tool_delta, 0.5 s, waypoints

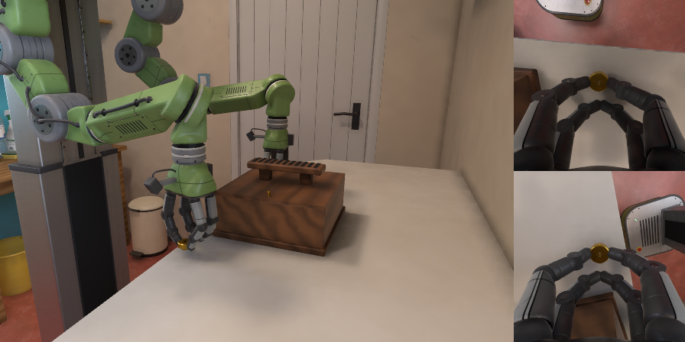R -121 298 620, -1 100 1, -80 -1 60, 18, tips 19 -16 146, 18 18 146, -18 6 146, -18 -4 146. L 57 298 1018, -1 100 0, 32 0 95, 18, tips 18 15 146, 18 -18 146, -18 -3 146, -18 7 146. Base. Camera 333, 0 26 97, 100 0 0

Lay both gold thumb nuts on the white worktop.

R500501510501501509485t500522489i501471485m500471481r500531479 L503500508500499507486t500491497i500513495m500514493r500485493 B500500500
